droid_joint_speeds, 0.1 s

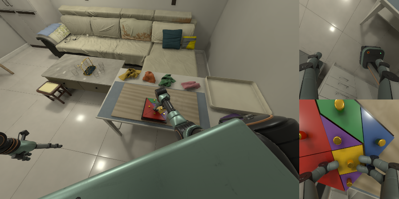R joints 15 1 70 -4 -88 83, 490 -265 845, -4 -8 -100, 12 -99 8, 39, tips 0 -31 131, 12 28 130, -12 23 131. L joints -15 72 105 69 -80 104, 381 492 1029, 0 0 -100, 0 -100 0, 126, tips 0 75 145, 12 -74 147, -12 -74 147. Torso joints 885. Base. Head -20 56. Camera 120 -23 1634, 52 -19 -83, -34 -94 0

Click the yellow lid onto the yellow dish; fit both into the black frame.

[-0.04, 0.00, 0.25, 0.00, -0.21, -0.01, 0.70, 0.000, 0.068, -0.007, 0.000, -0.012, 0.000, 0.000, 0.000, 0.000, 0.00, -0.01, 0.00, 0.00, -0.01, 0.00, 0.00, 0.000, 0.000, 0.000, 0.000, 0.000, 0.000, 0.000, 0.000, 0.000, 0.000, 0.000, 0.000, 0.00, 0.00, 0.00]
